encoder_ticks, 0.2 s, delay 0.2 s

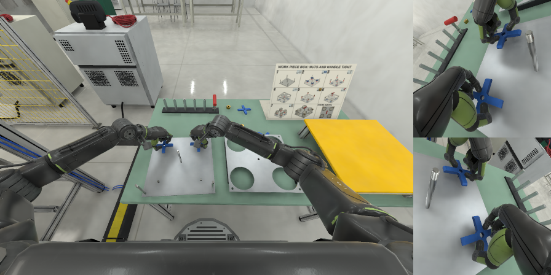R joints 52 18 -68 89 44 -61 16, 500 39 26, 0 -1 -100, 67 74 -1, 13, tips 17 27 107, 17 65 108, 6 45 63, -10 43 56, -22 42 51. L joints 48 55 -64 100 68 -47 -3, 491 211 25, -1 0 -100, -74 68 0, 13, tips 17 -27 107, 17 -65 108, 6 -45 63, -10 -42 56, -22 -42 51. Torso joints 428. Base. Head 0 52. Camera 99 2 590, 62 0 -79, 0 -100 0
2641,2250,1273,3058,2550,1354,2227,13,17,27,107,17,65,108,6,45,63,-10,43,56,-22,42,51,2592,2673,1319,3184,2818,1508,2018,13,17,-27,107,17,-65,108,6,-45,63,-10,-42,56,-22,-42,51,428,0,0,2048,2047,2636

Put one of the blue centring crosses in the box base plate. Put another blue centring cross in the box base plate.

2643,2246,1273,3033,2565,1360,2209,0,17,33,104,19,58,105,6,45,63,-10,42,56,-22,42,51,2592,2665,1318,3161,2830,1513,1998,0,17,-32,105,19,-58,105,6,-45,63,-11,-42,57,-21,-41,51,428,0,0,2048,2047,2636
